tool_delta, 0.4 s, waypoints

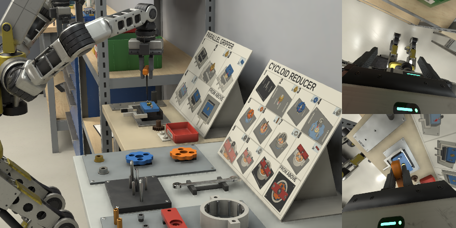R -86 440 1886, 0 100 0, 99 0 -11, 17. L -422 360 2205, 0 100 0, 38 0 -92, 110. Base. Camera 584, 0 29 96, 100 1 0

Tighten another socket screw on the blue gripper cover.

R488505495500500476483 L500500500 B500500500
